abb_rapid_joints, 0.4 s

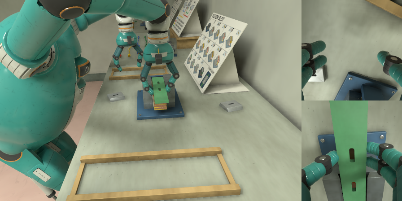R joints -30 135 62 113 -63 75 59, 423 -245 107, 0 1 -100, -99 12 0, 34, tips 0 -26 145, 12 26 147, -12 26 146. L joints 123 60 -78 131 -74 83 110, 347 84 93, 0 0 -100, 97 24 0, 72, tips 0 46 145, 12 -44 147, -12 -44 147. Torso joints 402. Base. Camera 305 -941 401, 11 90 -43, 99 -15 -5
T_ROB_R: MoveAbsJ [-30.1,134.8,61.7,113.5,-63.4,75.2,58.9], vmax, fine, tool0;
T_ROB_R: g_MoveTo 34.3;
T_ROB_R: Set_thumb [0.0,-25.6,145.1];
T_ROB_R: Set_index [11.5,25.8,146.5];
T_ROB_R: Set_middle [-11.5,25.9,146.1];
T_ROB_L: MoveAbsJ [123.3,60.3,-78.4,130.8,-74.1,83.4,110.5], vmax, fine, tool0;
T_ROB_L: g_MoveTo 72.4;
T_ROB_L: Set_thumb [0.0,45.5,145.4];
T_ROB_L: Set_index [11.5,-44.0,146.7];
T_ROB_L: Set_middle [-11.5,-44.1,146.9];
Set_torso [401.8];
Set_base [0.0,0.0,0.0];

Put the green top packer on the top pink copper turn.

T_ROB_R: MoveAbsJ [-31.5,134.9,61.5,114.3,-64.6,73.7,59.0], vmax, fine, tool0;
T_ROB_R: g_MoveTo 19.6;
T_ROB_R: Set_thumb [0.0,-6.8,139.0];
T_ROB_R: Set_index [11.5,10.1,142.4];
T_ROB_R: Set_middle [-11.5,11.1,142.1];
T_ROB_L: g_MoveTo 72.5;
T_ROB_L: Set_thumb [0.0,45.3,145.4];
T_ROB_L: Set_index [11.5,-44.3,146.7];
T_ROB_L: Set_middle [-11.5,-44.4,147.0];
Set_base [0.2,0.1,0.0];
